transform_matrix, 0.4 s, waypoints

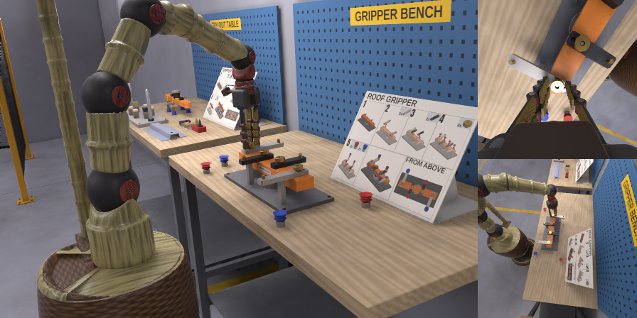R 532 256 123, 0 0 -100, -86 -51 0, 36. Base. Camera -117 -1114 521, 39 88 -29, 90 -43 -8
matrix: 0.514 -0.858 0.001 0.532 -0.858 -0.514 -0.003 0.256 0.003 0.001 -1.000 0.123; gripper: 0.036
base: 0.000 0.000 0.000

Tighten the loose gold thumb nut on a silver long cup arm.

matrix: 0.996 -0.092 0.002 0.533 -0.092 -0.996 -0.002 0.255 0.002 0.002 -1.000 0.124
